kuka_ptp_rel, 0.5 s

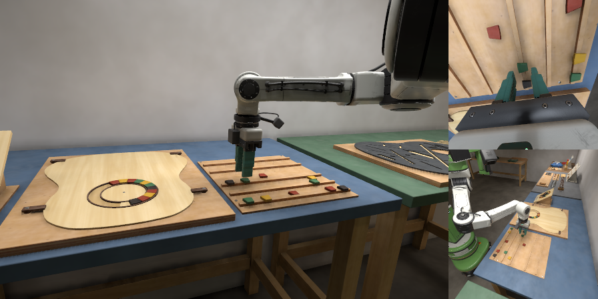R joints 58 80 -98 117 77 -88 -26, 806 -57 36, 0 0 -100, -100 7 0, 34. Torso joints 425. Base. Camera 167 315 295, 87 -42 -27, -43 -90 4

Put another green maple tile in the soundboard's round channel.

PTP_REL {A1 -0.02, A2 -0.11, A3 -0.10, A4 -0.18, A5 0.01, A6 -0.08, A7 0.20}
GRIP(33.0)
